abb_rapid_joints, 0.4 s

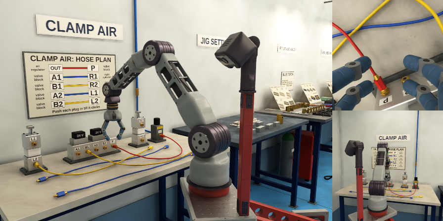R joints 46 33 90 1 58 -61, 711 -426 117, 1 2 -100, 97 25 1, 40, tips 18 -28 147, 18 28 147, -18 28 147, -18 -28 147. Torso joints 386. Base. Camera 524 998 474, -7 -99 -15, -100 7 -1
MoveAbsJ [45.9,33.0,90.0,1.4,57.6,-61.1], vmax, fine, tool0;
g_MoveTo 39.7;
Set_thumb [18.2,-27.8,146.6];
Set_index [18.4,27.9,146.7];
Set_middle [-18.4,28.3,146.7];
Set_ring [-18.4,-27.9,146.7];
Set_torso [386.2];
Set_base [0.0,0.0,0.0];

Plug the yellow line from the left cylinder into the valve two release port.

MoveAbsJ [57.7,30.8,94.0,-0.3,54.6,-40.9], vmax, fine, tool0;
g_MoveTo 39.8;
Set_index [18.4,28.3,146.6];
Set_middle [-18.4,28.7,147.2];
Set_ring [-18.4,-27.4,146.3];
Set_base [0.1,0.0,0.0];
